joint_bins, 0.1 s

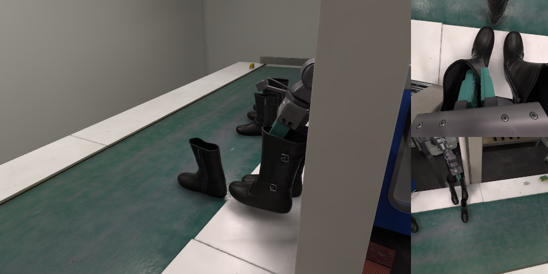R joints 7 48 90 2 -62 1, 670 -69 254, 47 -3 -88, -13 -99 -4, 8. Torso joints 766. Base. Camera 749 682 596, 14 -90 -42, -99 -12 -6

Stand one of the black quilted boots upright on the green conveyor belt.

126 137 136 132 127 121 0 128 128 128 128
